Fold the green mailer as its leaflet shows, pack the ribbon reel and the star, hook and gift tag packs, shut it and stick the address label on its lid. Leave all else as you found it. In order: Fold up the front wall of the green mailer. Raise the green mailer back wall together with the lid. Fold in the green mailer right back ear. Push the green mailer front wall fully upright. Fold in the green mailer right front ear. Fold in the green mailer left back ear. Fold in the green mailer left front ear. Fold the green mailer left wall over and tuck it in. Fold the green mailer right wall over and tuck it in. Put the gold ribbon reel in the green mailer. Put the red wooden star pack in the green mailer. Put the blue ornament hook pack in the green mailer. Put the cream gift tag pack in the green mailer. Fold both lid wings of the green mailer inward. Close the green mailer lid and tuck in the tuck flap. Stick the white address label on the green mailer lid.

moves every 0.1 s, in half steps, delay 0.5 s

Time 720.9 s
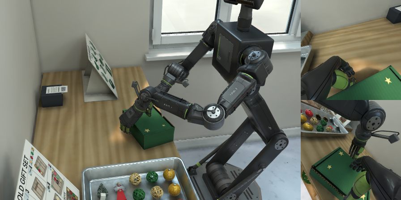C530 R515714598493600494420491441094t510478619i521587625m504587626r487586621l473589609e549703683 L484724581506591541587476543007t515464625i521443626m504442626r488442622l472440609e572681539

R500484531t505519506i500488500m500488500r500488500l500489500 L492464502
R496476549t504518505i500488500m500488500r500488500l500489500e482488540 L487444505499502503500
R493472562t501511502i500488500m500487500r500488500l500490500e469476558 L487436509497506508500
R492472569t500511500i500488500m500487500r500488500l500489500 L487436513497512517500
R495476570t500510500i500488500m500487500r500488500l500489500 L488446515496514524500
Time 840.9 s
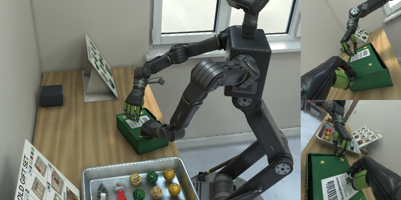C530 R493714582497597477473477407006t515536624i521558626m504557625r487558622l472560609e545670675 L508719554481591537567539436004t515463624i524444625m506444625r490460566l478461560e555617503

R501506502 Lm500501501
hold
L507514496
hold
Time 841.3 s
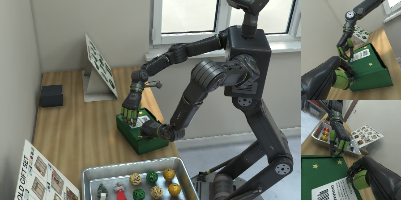C530 R490715576497597477473477406006t515536624i521558626m504557625r487558622l472560609e544667667 L508719554481591537567539436004t515463624i524444625m506444625r490460566l478461560e555617503

Lm499501500
L506514499
R501500497
R500502491
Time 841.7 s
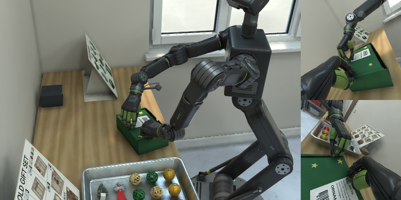C530 R489718575497597477473477407006t515536624i521558626m504557625r487558622l472560609e544668665 L508719554481591537567539437004t515463624i524444625m507444626r490460566l478461560e555617503

R500504491
Rt499499501 L505514497
R504506498
hold
R500508504
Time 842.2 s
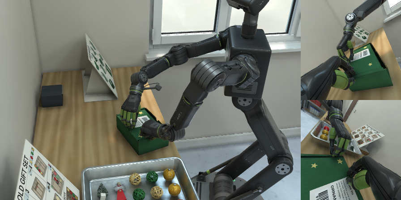C530 R489718574497597477473477407006t515537624i521558626m504557625r487558622l472560609e544668665 L508719554481591537567539436004t515463624i524444625m506443625r490460566l478461560e555617503

R495508512 Lm500502501
R491508518
R488508520t498496500
R488508521t497494501
R488508521t496492501 Lm500503500
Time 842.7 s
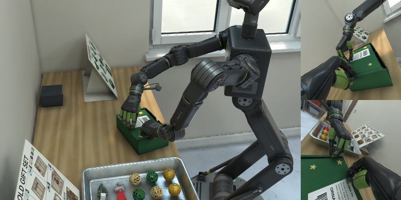C530 R489718574497597477472477407006t515537625i521558626m504557625r487558622l472560609e544668664 L508719554481591536567539436004t515463624i524444625m506443625r490460566l478461560e555617503

R488508521t495491502
R489510523t495489502
R489510523t495488503
R488512524t494487503
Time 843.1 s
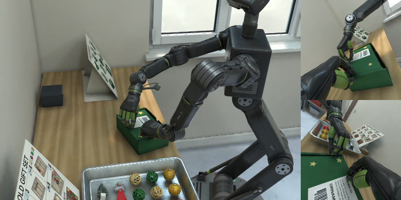C530 R488718576497597477473477407001t517541623i521558626m504557625r487558622l472560609e544668664 L508719554481591537567539437005t515463624i524444625m506443626r490460566l478461560e555617503

R488512524t494486503
R488514526t494485503
R488514526t493484504
R488514526t493482504 Lm500503500
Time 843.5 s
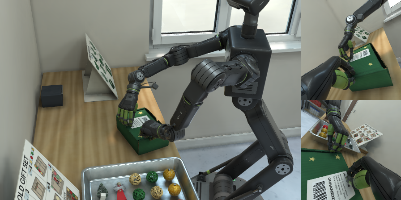C530 R486718579497597477473477407001t517542623i521558626m504557625r487558622l472560609e544669666 L508719554481591537567539437004t515463624i524444625m506443625r490460566l478461560e555617503

R488514526t493481504
R489516528t493481504 L504516500
R489516523t492480504
R493516517t492479503 L506514499m500503500
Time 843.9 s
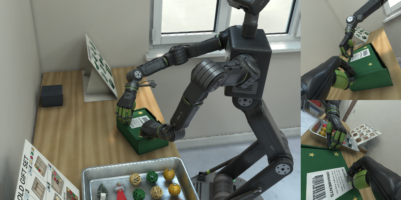C530 R483718583497597476473477407001t517542622i521558626m504557625r487558622l472560609e544669667 L508719554481591537567539437004t515463624i524444625m506443625r490460566l478461560e555617503

Rt492478503
Rt491478503
Rt491478503 L506516499
Rt491477503
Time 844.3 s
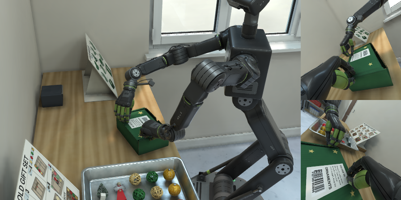C530 R481718586497597476473476407002t516541623i521558626m504557625r487558622l472560609e544669668 L508719554481591537567539437004t515463624i524444625m507443625r490460566l478461560e555617503

hold
R499512512t491477502 L506510499e494500505
R499504512 L509500496m499504501
R499490512501500502500e494484514 L508490494
R502474513t497487501 L508484494m499506499
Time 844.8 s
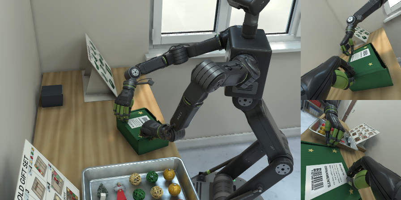C530 R480718587497597476473476407004t516539624i521558626m504557625r487558622l472560609e544669668 L508719554481591537567539437004t515463624i524444625m507443625r490460566l478461560e555617503

R505462515t500496501e491472527 L508476494
R507458519498502501500t506513499 L508472494m500500499
R506462526496504500500t506516499 L505474493501500502500m500497499
R504468534495504498500t505514498 L505476493501498502500
R499476538496504497500t503508499 L505478493
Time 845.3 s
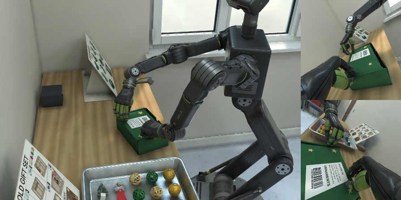C530 R480717588497597477473477407018t509524626i521558626m504557625r487558622l472560609e544667670 L508718553482592536567538436005t515463624i524444625m506441628r490460566l478461560e555615504

R497480539 L503476492503498501500
R498484541497502499500 L502476490e502482508
R501486542497504499500 L504478489
R501492538 L502478490501500502500
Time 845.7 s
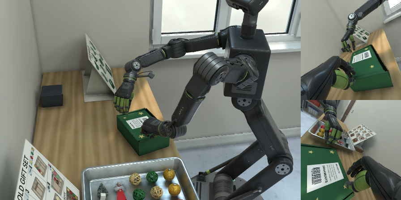C530 R480709592496597476471476407014t512528626i521558626m504557625r487558622l472560609e542663678 L509714551482592536567538436003t515463624i524444625m506446625r490460566l478461560e558611504

R501494529 L502478490501498502500
R503496519 L502482490
hold
R502498504
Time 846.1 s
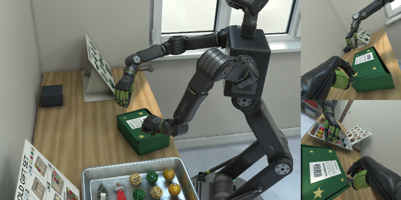C530 R480705601496596474469474409007t515536625i521558626m504557625r487558622l472560609e543662685 L510709549481591537568539438004t515463624i524444625m506444625r490460566l478461560e560607505

hold
hold
hold
hold
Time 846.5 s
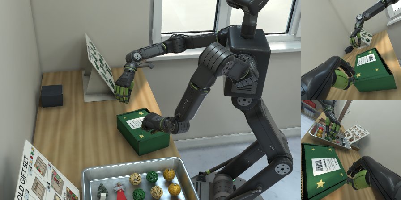C530 R479704607496596473467474409006t515536625i521558626m504557625r487558622l472560609e545662690 L510705546480591537568540439004t515463624i524444625m506444625r490460566l478461560e562603506

hold
L502498504
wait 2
R504496503t500499500m500501501r500501500 L503496501t500502500i500499500m500498500
R511490512498504501500t500487500i500512500m500513501r500513500l500509500 L506490495501498502500t500514500i500487500m500486500
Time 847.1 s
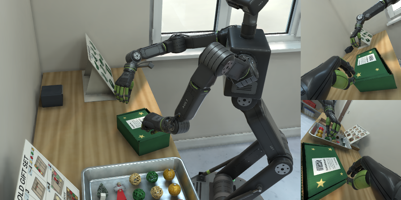C530 R479704607497596473467474409006t515536625i521558626m504557625r487558622l472560609e545662690 L509705546480591537568540439004t515463624i524444625m506444625r490460566l478461560e562603506

R518484527498506501500t500475500i500521500m500525500r500520500l499519501e508488538 L511482486t500525500i500479500m500475500
R524476544498508501500t500466500i499530500m501529500r500534500l500529499 L516474478499496503500t500534500i500470501m500471501
R528470555496512502500t500466499i500534499m501532500r500534501l497532494 L515468472498494501500t500537498i500466500m500467501
R533470562496512502500t500465494i500539492m500538493r500537493l499531487 L515466468498492501500t501527498i500474499m500473499
R533470562498512501500t500468489i500540482m500538485r500534486l497534477 L516468465498494501500i500486499m500482499
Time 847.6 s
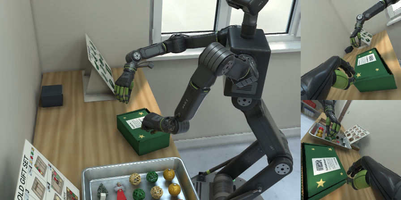C530 R479704607497596473467474409006t515536625i521558626m504557625r487558622l472560609e545662690 L509705546480591537568540439004t515463624i524444625m506444625r490460566l478461560e562603506

R531470558498512501500t500471483m500525486r500528483l500524481 L516470465499494503500i500492498e534482496
R531470556498512501500t499482486i500515488m500512491r500517488l499514486e536478558 L516470465499494503500i500496499
R531468558496512502500t499492492m500508494l500505494 L516468465498494501500e538482496
R532466560496510502500t500498496i500502498m500505496e541478555 L516466465498494501500e543482496
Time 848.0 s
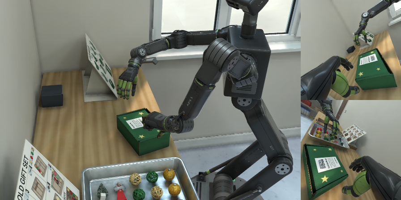C530 R483700613494596472463472411060t515509625i521583626m504584626r487585623l472585610e548659703 L511701542478590537569541441059t515491625i524418626m506417626r490460566l478461560e566599506

R534470559497510499500 L517466467499492503500
R533466557498512501500 L515464468499494503500e533480503
R533470557498512501500 L515468468498494501500e538486499
R531470556498512501500 L514470466498494501500e541490497
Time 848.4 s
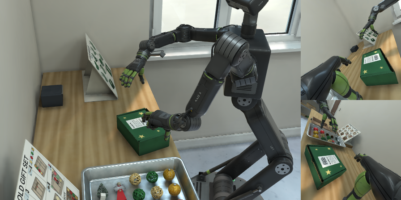C530 R490693628490595471454470417096t515466610i521628609m504625612r487629607l470623586e556655718 L515694534475590535572542444096t515512623i524395624m506394625r490460566l478461560e573593506

R526474547498508501500 L513474473498494501500
R520482535498506501500 L511480481e524494499
R510490520 L504488491
hold
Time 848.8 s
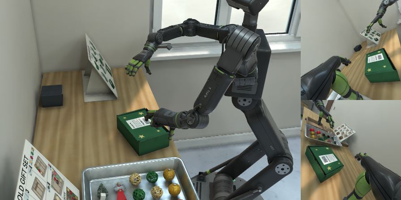C530 R497686640486594470447467422096t515464606i521630607m504630608r487631605l469624584e566650729 L518686526472590533574542448096t515512623i524394624m506394625r490460566l478461560e581589506

hold
hold
hold
hold
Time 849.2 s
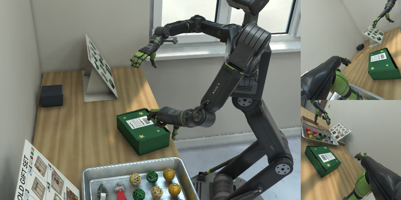C530 R502681650483594470442466426096t515464606i521630607m504630608r487631605l469624584e576648737 L520681520470590531576542450096t515512623i524394624m506394625r490460566l478461560e589587506

R505498502
R504498500
hold
R503498501 L503498501
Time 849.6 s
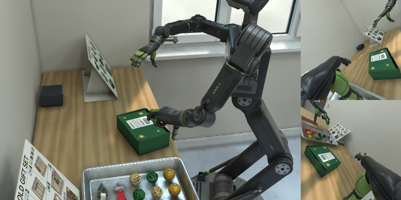C530 R502681651483594470442466426096t515464606i521630607m504630608r487631605l469624584e577648737 L520681519470590531576542450096t515512623i524394624m506394625r490460566l478461560e589587506

hold
hold
hold
hold
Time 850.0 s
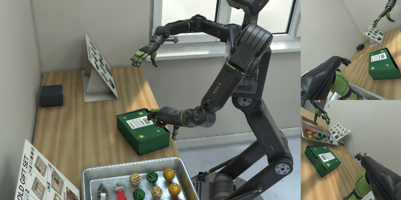C530 R502681651483594470442466426096t515464606i521630607m504630608r487631605l469624584e577648737 L520681519470590531576542450096t515512623i524394624m506394625r490460566l478461560e589587506

hold
hold
hold
hold
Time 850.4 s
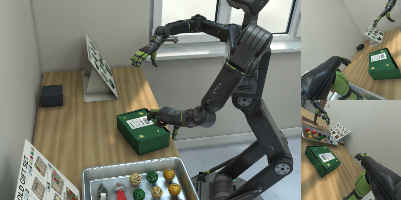C530 R502681651483594470442466426096t515464606i521630607m504630608r487631605l469624584e577648737 L520681519470590531576542450096t515512623i524394624m506394625r490460566l478461560e589587506

hold
hold
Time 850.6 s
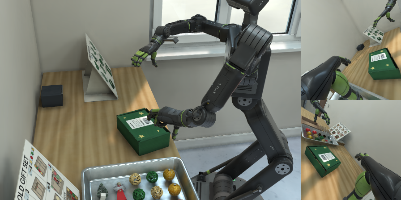C530 R502681651483594470442466426096t515464606i521630607m504630608r487631605l469624584e577648737 L520681519470590531576542450096t515512623i524394624m506394625r490460566l478461560e589587506

hold
hold
hold
hold
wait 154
done
